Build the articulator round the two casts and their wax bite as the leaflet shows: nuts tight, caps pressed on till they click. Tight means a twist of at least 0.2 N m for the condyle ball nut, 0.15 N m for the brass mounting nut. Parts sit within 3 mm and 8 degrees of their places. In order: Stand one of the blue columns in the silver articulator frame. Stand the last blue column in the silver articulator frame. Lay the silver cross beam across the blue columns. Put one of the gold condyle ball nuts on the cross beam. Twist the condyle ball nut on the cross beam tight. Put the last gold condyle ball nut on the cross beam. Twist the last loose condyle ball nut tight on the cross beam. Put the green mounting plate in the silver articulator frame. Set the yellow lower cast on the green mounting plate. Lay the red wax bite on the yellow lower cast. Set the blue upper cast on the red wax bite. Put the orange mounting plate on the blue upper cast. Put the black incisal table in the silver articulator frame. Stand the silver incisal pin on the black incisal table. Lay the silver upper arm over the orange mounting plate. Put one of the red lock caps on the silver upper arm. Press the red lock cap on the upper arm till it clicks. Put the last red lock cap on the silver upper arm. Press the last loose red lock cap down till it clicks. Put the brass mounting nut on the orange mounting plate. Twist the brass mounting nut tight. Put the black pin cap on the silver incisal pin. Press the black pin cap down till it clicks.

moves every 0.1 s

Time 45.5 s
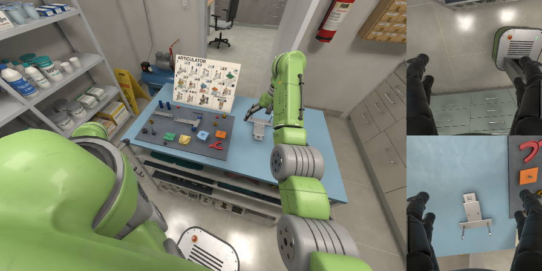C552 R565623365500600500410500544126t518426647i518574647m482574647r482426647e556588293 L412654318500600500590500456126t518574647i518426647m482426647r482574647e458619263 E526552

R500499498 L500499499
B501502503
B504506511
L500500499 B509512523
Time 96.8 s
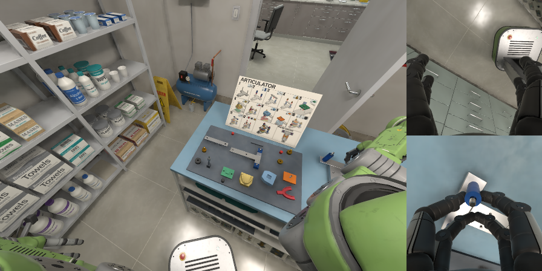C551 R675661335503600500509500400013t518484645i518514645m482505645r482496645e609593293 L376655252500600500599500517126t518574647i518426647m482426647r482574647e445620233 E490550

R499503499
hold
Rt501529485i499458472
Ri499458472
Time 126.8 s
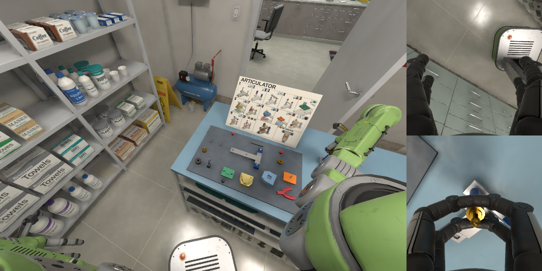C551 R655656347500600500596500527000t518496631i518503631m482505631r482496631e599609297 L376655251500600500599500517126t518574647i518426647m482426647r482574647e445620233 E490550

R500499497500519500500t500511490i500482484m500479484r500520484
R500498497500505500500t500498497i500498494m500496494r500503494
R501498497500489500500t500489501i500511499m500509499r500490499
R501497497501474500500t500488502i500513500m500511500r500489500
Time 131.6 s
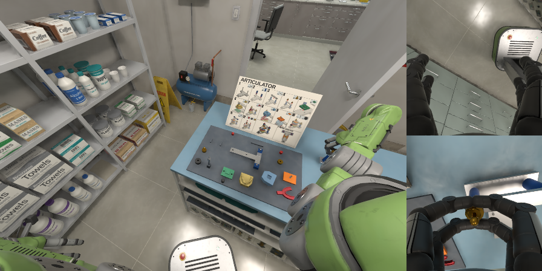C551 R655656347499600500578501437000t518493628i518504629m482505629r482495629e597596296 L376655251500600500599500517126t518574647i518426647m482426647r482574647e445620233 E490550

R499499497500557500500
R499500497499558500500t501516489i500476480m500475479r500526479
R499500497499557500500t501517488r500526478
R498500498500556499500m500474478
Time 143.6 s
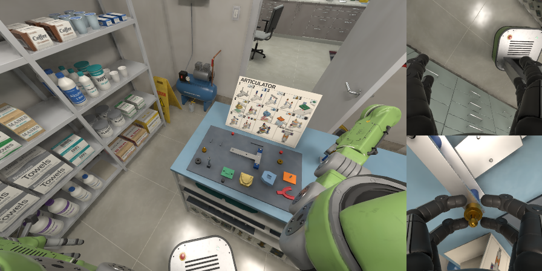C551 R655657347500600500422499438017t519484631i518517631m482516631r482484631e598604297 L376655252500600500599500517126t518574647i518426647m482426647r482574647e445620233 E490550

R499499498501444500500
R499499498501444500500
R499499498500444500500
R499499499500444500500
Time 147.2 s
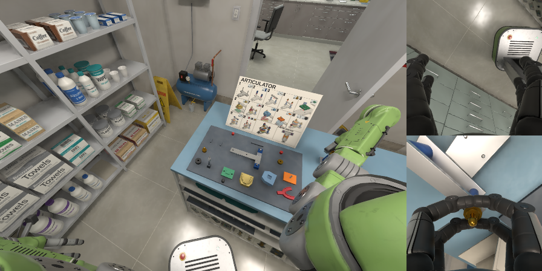C551 R655657347500600500403500475000t518496630i518504630m482505630r482495630e598605296 L376655251500600500599500517126t518574647i518426647m482426647r482574647e445620233 E490550

R500499498500557500500i500475479
R501500497500557500500t500517487
R500500497500556500500t500515488i500477481m500474480r500525480
R499500497500556501500t500514489i500479483m500477483r500522482
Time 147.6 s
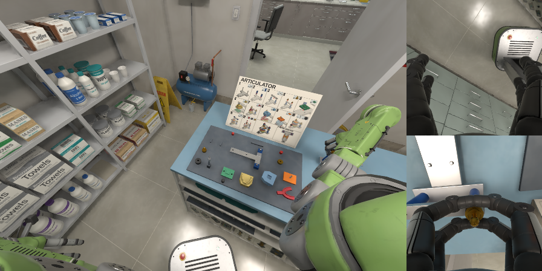C551 R655657347500600500417500556000t518496630i518503630m482505631r482496631e598607297 L376655251500600500599500517126t518574647i518426647m482426647r482574647e445620233 E490550

R499500497500556500500t500509493i500486490m500484489r500514489
R499500497500556500500
R499499498500557500500t500510493i500485489r500515488
R499499497500557500500
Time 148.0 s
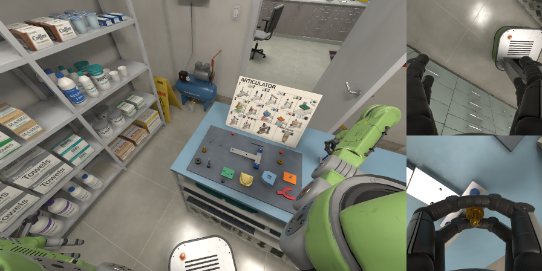C551 R655657347500600500487500599000t518496630i518503630m482505631r482496631e598608297 L376655251500600500599500517126t518574647i518426647m482426647r482574647e445620233 E490550

R499500497500556500500
R499500498500556500500t500509493i500486490r500514489
R499499498500557500500
R499499498500556500500r500515489
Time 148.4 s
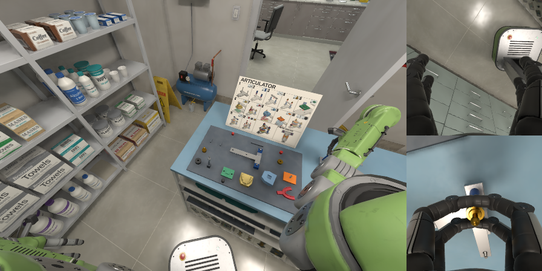C551 R655657347500600500565500576000t518496630i518503630m482505631r482496631e598609297 L376655251500600500599500517126t518574647i518426647m482426647r482574647e445620233 E490550

R500500498500556500500i500485489
R500499498500551500500t500510493r500516488
R500499497500542500500t500518485i500475477m500472476r500528475
R500500497500529500500t500516487i500477480m500474479r500526478
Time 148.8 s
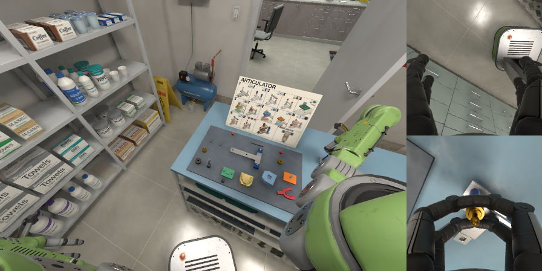C551 R655657347499600500599501517000t518496630i518504631m482505631r482495631e599609297 L376655251500600500599500517126t518574647i518426647m482426647r482574647e445620233 E490550

R500499497500514500500t500506493i500488489m500486488r500514488
R500499497500498500500t500493499i500505497m500503497r500497497
R500499497500482500500t500488502i500512500m500511500r500489500
R499499497501467499500t500489502i500513501
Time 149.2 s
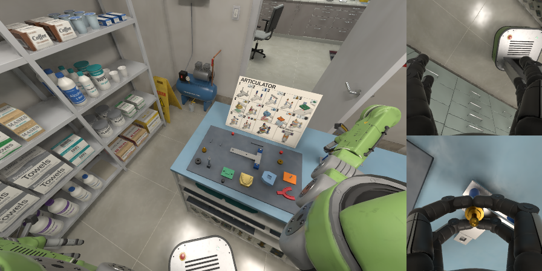C551 R655657346499600499596501527005t518488630i518509629m482510629r482490630e598609297 L376655251500600500599500517126t518574647i518426647m482426647r482574647e445620233 E490550

R499498497501454500500t500492502i500511503
R498499498500446500500
R499498500500444500500t500499499i500502500r500498500
R499500500500444500500
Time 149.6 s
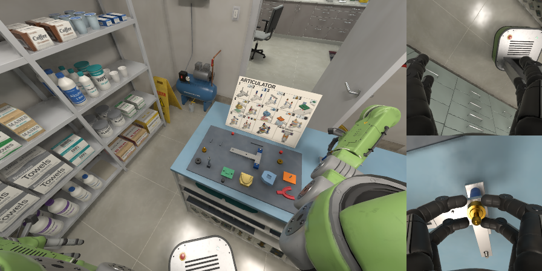C551 R655657347500600500548500588017t518484631i518517631m482516631r482484631e598609297 L376655252500600500598500517126t518574647i518426647m482426647r482574647e445620233 E490550

R499499500501444500500i500499500
R499499499501444500500
R500498498500444500500
R499499498500444500500
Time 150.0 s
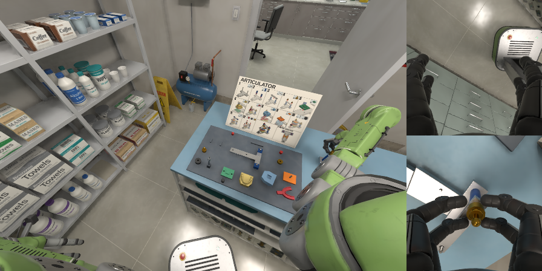C551 R655657347500600500467500594016t518484630i518516631m482516631r482484631e598608297 L376655251500600500599500517126t518574647i518426647m482426647r482574647e445620233 E490550

R499499499500444500500
R499499499500444500500
R499498499500443500500
R499499499500443500500
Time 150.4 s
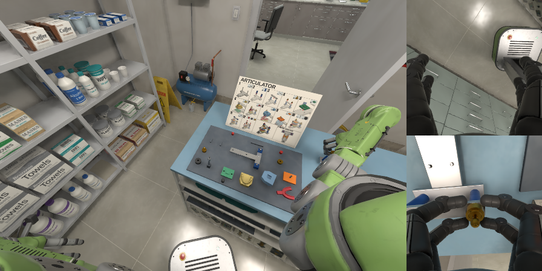C551 R655657347500600500407500537016t518484630i518516631m482516631r482484631e598607297 L376655252500600500599500517126t518574647i518426647m482426647r482574647e445620233 E490550

R499499499501444500500
R499498499501444500500
R499498498500444500500
R499499498500444500500
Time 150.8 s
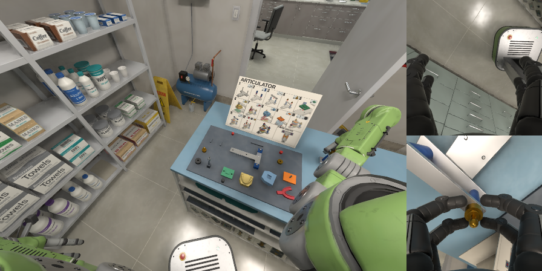C551 R655657347499600500410499456016t518484630i518516631m482516631r482484631e598604297 L376655252500600500599500517126t518574647i518426647m482426647r482574647e445620233 E490550

R499499499501444500500
R499499499501444500500
R499499499500444500500
R499499499500444500500
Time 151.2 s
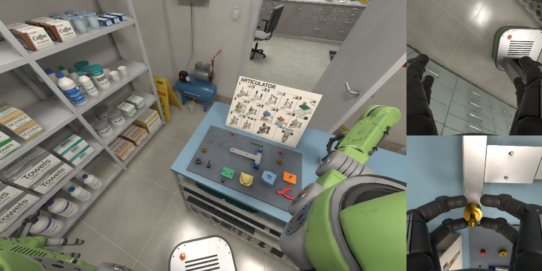C551 R655657347499600500474499404016t518484630i518516631m482516631r482484631e598602297 L376655252500600500599500517126t518574647i518426647m482426647r482574647e445620233 E490550

R499498499501444500500
R499499498501444500500
R499499498501444500500
R499499499501444500500
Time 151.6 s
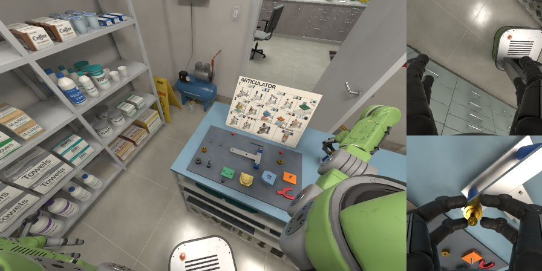C551 R655657347499600500554500416016t518484630i518516631m482516631r482484631e597599296 L376655252500600500599500517126t518574647i518426647m482426647r482574647e445620233 E490550

R499499499500444500500
R499498499500448500500
R499498499501458500500
R500499499501472500500t500505501i500495500m500495500r500505500
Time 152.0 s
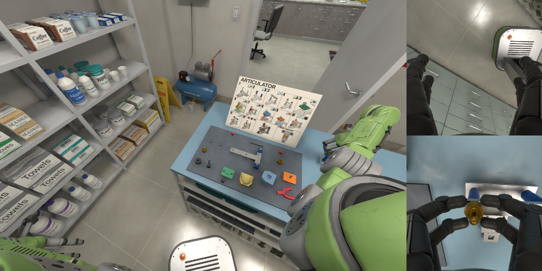C551 R655657347499600500595501470016t518484630i518516631m482516631r482484631e597596296 L376655252500600500599500517126t518574647i518426647m482426647r482574647e445620233 E490550

R500499498500487500500
Ri500495500m500495500r500505500
Rt500504500i500495500m500495500r500505500
R499499499t500499500i500495500m500495500r500505500
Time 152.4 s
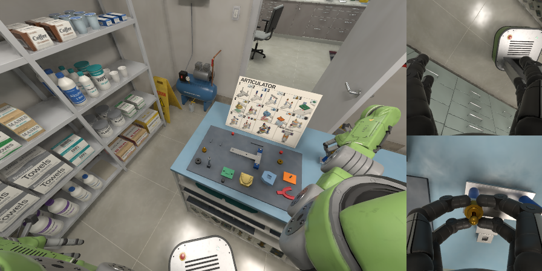C551 R655657347499600500597501477005t518489631i518510631m482510631r482490631e597595296 L376655251500600500599500517126t518574647i518426647m482426647r482574647e445620233 E490550

Rt500498499i500499499m500495500r500505500
Ri500500499m500495500r500505500
Rt500508495i500490493m500492494r500508494
Rt500515491i500480486m500483486r500517486
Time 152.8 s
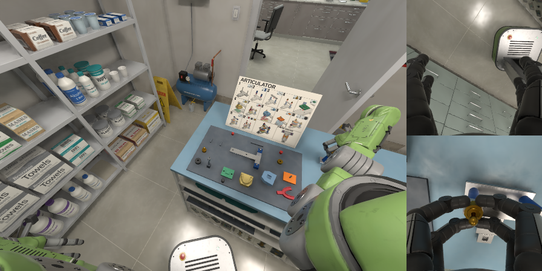C551 R655657347499600500597501476004t518489630i518508630m482506630r482494630e597595296 L376655251500600500599500517126t518574647i518426647m482426647r482574647e445620233 E490550

Rt500517490i500476482m500479482r500521482
Rt500515490i500477482m500478481r500522481
R499497497501506499500t500515490i500478483m500476481r500524481
R499497497501518499500
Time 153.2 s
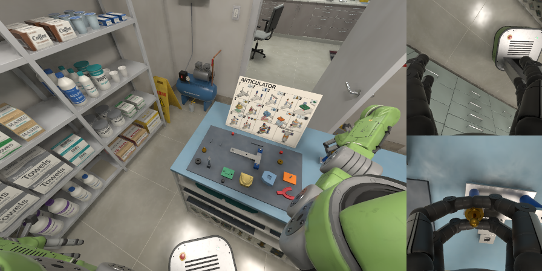C551 R655657347500600500595500470000t518494628i518504628m482505628r482495629e597595296 L376655251500600500599500517126t518574647i518426647m482426647r482574647e445620233 E490550

R499498497500532500500i500477482
R499498497500545500500t501515490
R499498497500554500500
R499498498500557500500t500516489r500525480
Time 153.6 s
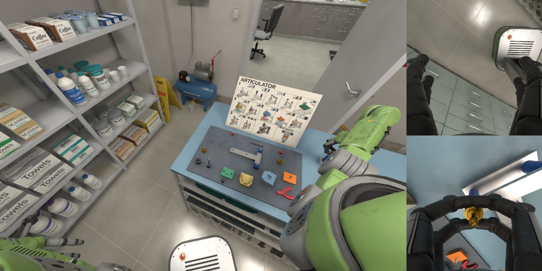C551 R655657347499600500555500416000t519494628i518503629m482505629r482495629e597598296 L376655251500600500599500517126t518574647i518426647m482426647r482574647e445620233 E490550

R499498498500557500500i500477481m500475481
R499499498500557500500
R499499498500557500500m500475480
R499498498499557500500
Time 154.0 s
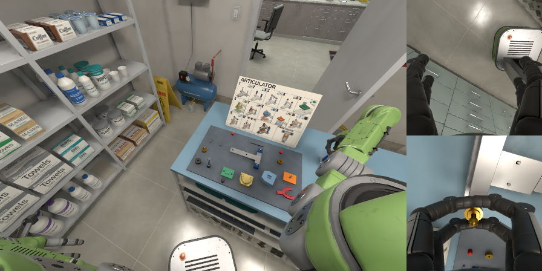C551 R655657347499600500473500404000t518494629i518503629m482504629r482494629e597602296 L376655251500600500599500517126t518574647i518426647m482426647r482574647e445620233 E490550

R499499498499556500500
R499499498500556499500
R500499498500556499500
R500499498500556500500
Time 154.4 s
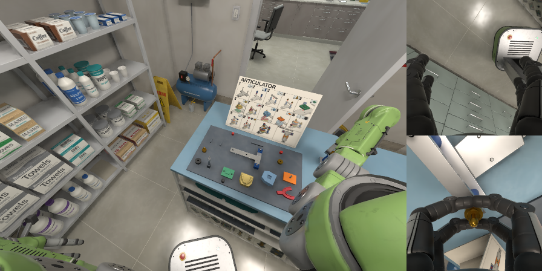C551 R655657347500600500410500455000t518494629i518504629m482505629r482495629e597605296 L376655251500600500599500517126t518574647i518426647m482426647r482574647e445620233 E490550

R500498498500556500500
R500498498500556500500
R500499498500557500500
R499498498500557500500i500476480
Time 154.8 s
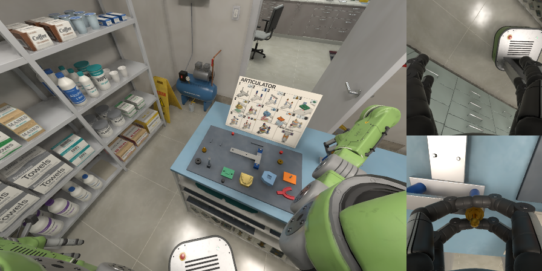C551 R655657347500600500407500538000t518494629i518504629m482504630r482495630e598607297 L376655251500600500599500517126t518574647i518426647m482426647r482574647e445620233 E490550

R499498498500556500500
R499499498500556500500t501516488r500525478
R499499498500556500500
R499499498500556500500
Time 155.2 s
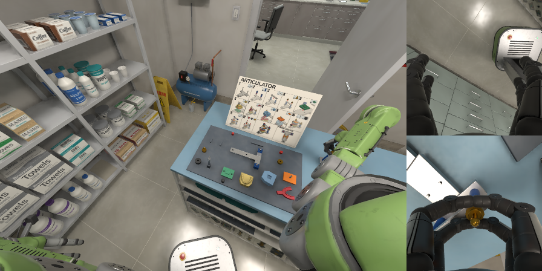C551 R655657347500600500466500594000t519494629i518504629m482505630r482496630e598608297 L376655251500600500599500517126t518574647i518426647m482426647r482574647e445620233 E490550

R499499498500556500500
R499499498500556500500m500475478r500525478
R499499498500557500500
R499498498500556500500
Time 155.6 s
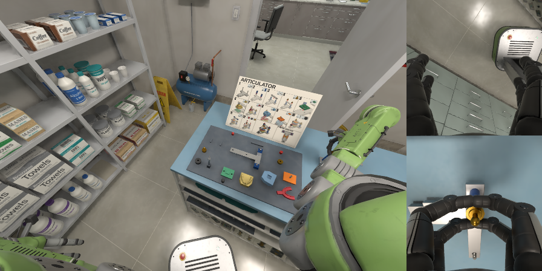C551 R655657347500600500548500588000t519494629i518504629m482505630r482496630e598609297 L376655251500600500599500517126t518574647i518426647m482426647r482574647e445620233 E490550

R500498498500556500500
R500499498500556500500
R500498498500552500500
R499499498500542500500t500517487i500476479m500474478r500526478
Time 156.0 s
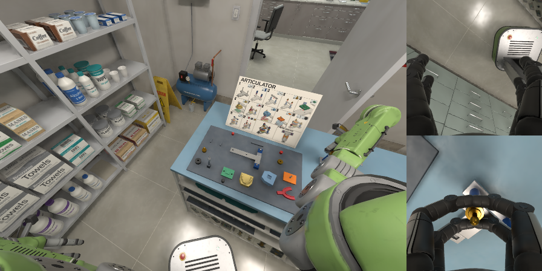C551 R655657347499600500596501528000t519494629i518503629m482505630r482495630e598609297 L376655251500600500599500517126t518574647i518426647m482426647r482574647e445620233 E490550

R499499498500528499500t500514489i500478482m500476481r500523481
R500499498500513499500t500503497i500493492m500491491r500509491
Rt500488500i500513499m500511499r500489499
Rt500480503i500522501m500520501r500480501
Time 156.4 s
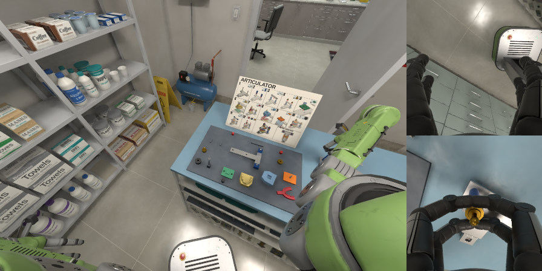C551 R655657347500600499599500510000t519490629i518506628m482508628r482492628e598610297 L376655251500600500599500517126t518574647i518426647m482426647r482574647e445620233 E490550

Ri500522502r500481502
R499498498t499489502i500518502
Ri500507500
Ri500502500
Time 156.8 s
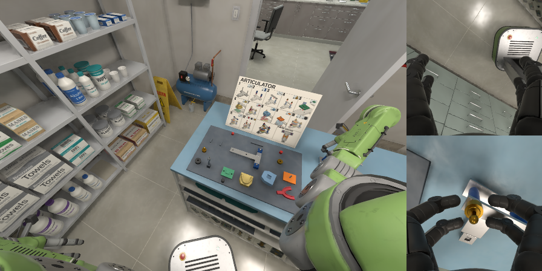C551 R655657347500600500599500511035t518475632i518526630m482524631r482475631e598610297 L376655252500600500599500517126t518574647i518426647m482426647r482574647e445620233 E490550

Rt500500499
hold
R499499498500491500500
R500499497500473500500
R501499496499459500500
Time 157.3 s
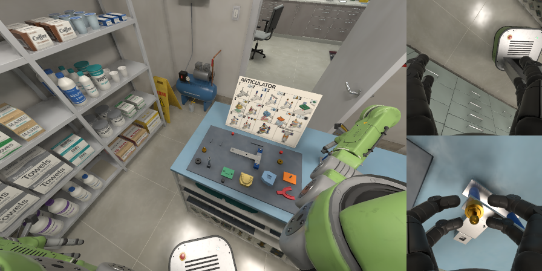C551 R655657346500600499596500529034t518475631i518525630m482525631r482475631e598610297 L376655251500600500599500517126t518574647i518426647m482426647r482574647e445620233 E490550

R502498496498454499500
R504498497499453499500
R504499498499453499500
R504498500499453498500
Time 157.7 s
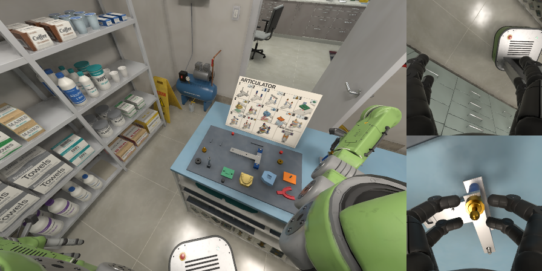C551 R657657345502600498555500583034t518475631i518525630m482525631r482475631e598609297 L376655252500600500599500517126t518574647i518426647m482426647r482574647e445620233 E490550

R504498502500453498500
R504498503500453498500
R503498504500453498500
R502498504500462498500t500505500i500495500m500495500r500505500
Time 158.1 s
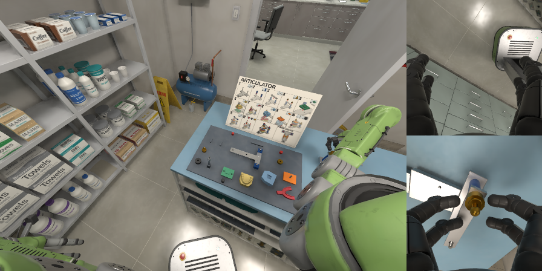C551 R659657347506600501487500599034t518475631i518525630m482525631r482475631e598608297 L376655252500600500599500517126t518574647i518426647m482426647r482574647e445620233 E490550

R501498502501481499500
Rt500505500m500495500r500505500
R499499499500500500500t500503500i500495500m500495500r500505500
Ri500501500m500495500r500505500
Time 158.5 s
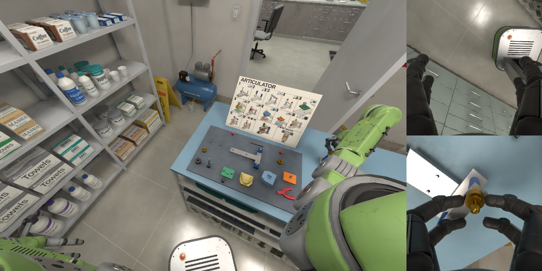C551 R660657348506600502470500596025t518480631i518521630m482519631r482480631e598608297 L376655251500600500599500517126t518574647i518426647m482426647r482574647e445620233 E490550

Rt500502500i500501500m500495500r500505500
R499499498t500497500m500495500r500505500
Rm500495500r500505500
Rm500495500r500505500
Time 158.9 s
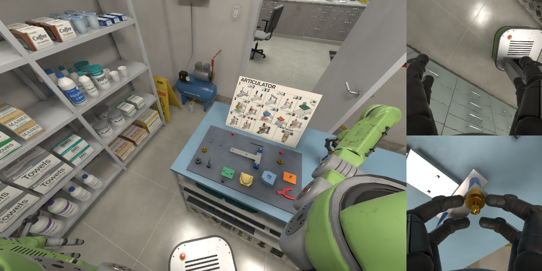C551 R660657348506600502471500596027t518479631i518522631m482514631r482486631e598608297 L376655252500600500599500517126t518574647i518426647m482426647r482574647e445620233 E490550

Rm500495500r500505500
Rm500495500r500505500
Rm500495500r500505500
Rm500495500r500505500
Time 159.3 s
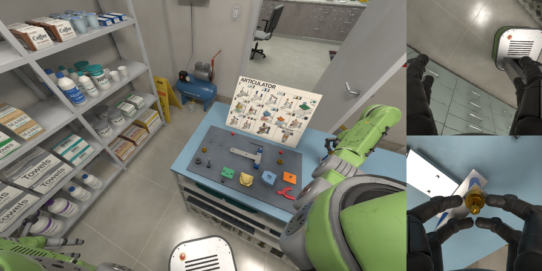C551 R660657348506600502471500596028t518478631i518522631m482508631r482492631e598608297 L376655251500600500599500517126t518574647i518426647m482426647r482574647e445620233 E490550

R499498498500506500500t500510497i500490496m500491495r500509495
R500498496500519500500t500505500i500498500m500498500r500502500
R500499495500529500500t500508500i500501500m500498499r500502499
R500499494500532500500t500505498i500492497m500492495r500508495
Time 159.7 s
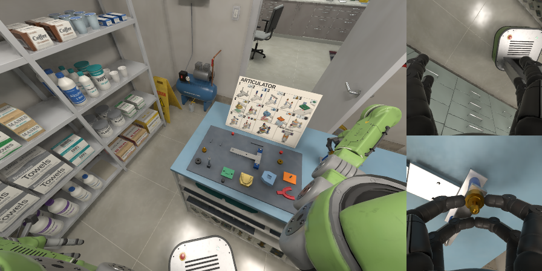C551 R660657347506600500495500600022t518482631i518521630m482506631r482493631e599608297 L376655251500600500599500517126t518574647i518426647m482426647r482574647e445620233 E490550

R499499495500526500500t500513492i500481489m500481486r500519486
R499499498500513500500t500518487i500472482m500474477r500526477
Rt500515490i500477486m500477482r500523482
Rt500511493i500483492m500483488r500518488
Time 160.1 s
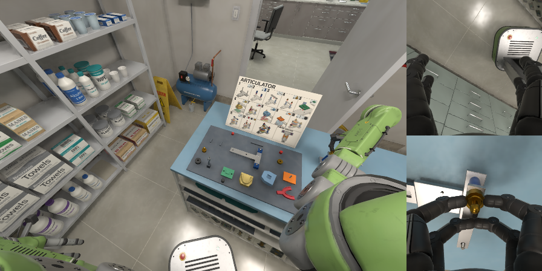C551 R660657346506600498519500598018t518484630i518519629m482505629r482495630e598608297 L376655252500600500599500517126t518574647i518426647m482426647r482574647e445620233 E490550

R499498499t501512492i500482490m500481487r500519487
R499498499500500500500t501514491i500479488m500479484r500521484
Rt500516489i500476485m500477481r500523481
R498498499500506500500t499513492i500481489m500481486r500519486
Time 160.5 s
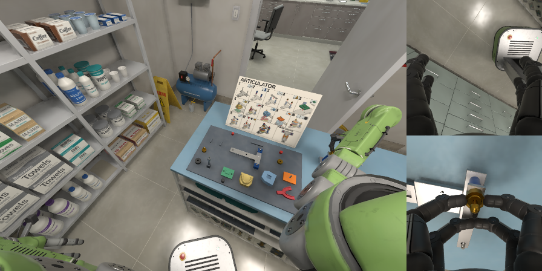C551 R660657346506600498519500598018t519484630i518519630m482505630r482495630e598608297 L376655252500600500599500517126t518574647i518426647m482426647r482574647e445620233 E490550

R498498497500517500500i500480489m500480486r500520486
R498498495500525500500t500515490i500478487m500478483r500522483
R497498495500529499500t501517488i500475484m500476480r500525480
R497499496500524499500t501514491i500479488m500479485r500521484
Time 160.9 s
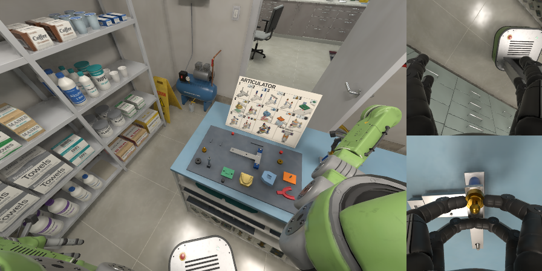C551 R659657344506600496549500587018t518484630i518518630m482505630r482495630e598609297 L376655252500600500599500517126t518574647i518426647m482426647r482574647e445620233 E490550

R498498498500512500500t501510494i500485493m500484490r500516490
Rt500511493i500483491m500482488r500518488
Rt500510494i500486493m500485490r500515490
R499499499t499512493i500483491m500482488r500518488
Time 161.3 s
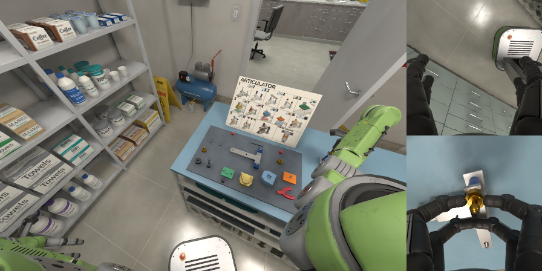C551 R659657344505600496558500581018t519484630i518518630m482505630r482495630e598609297 L376655252500600500599500517126t518574647i518426647m482426647r482574647e445620233 E490550

R499499499500506500500t499514491i500479488m500479484r500521484
R497499497500517500500t499516489i500476485m500477481r500524481
R496499496500525500500t500518487i500475483m500475479r500526478
R496499496500529500500t501517488i500476484m500476480r500524480
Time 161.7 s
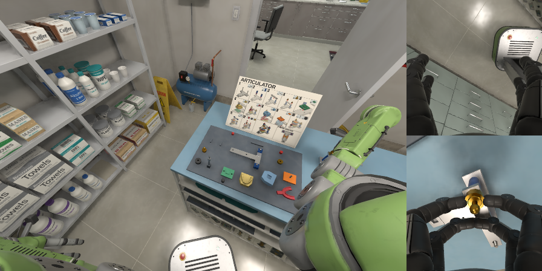C551 R658657343504600495574500567018t517484630i518518630m482505630r482495630e598609297 L376655252500600500599500517126t518574647i518426647m482426647r482574647e445620233 E490550

R497498496500524500500t502513492i500481490m500480486r500520486
R498498497500512500500t502510495i500487494m500485491r500515491
Rt500510494i500486493m500485490r500515490
Rt499512492i500483490m500482487r500518487
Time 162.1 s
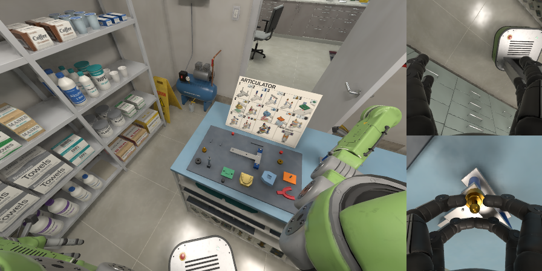C551 R657657343503600494587500549018t519484631i518518630m482505630r482495630e598609297 L376655252500600500599500517126t518574647i518426647m482426647r482574647e445620233 E490550

Rt499514491i500480489m500480485r500520485
Rt500508495i500488494m500488492r500512492
Rt501501500i500499500m500498500r500502500
Rt501499500i500501500m500501500r500499500
Rt501498500i500502500m500501500r500499500
Rt500498500i500502500m500502499r500498499
Rt500498499i500502499m500502499r500498499
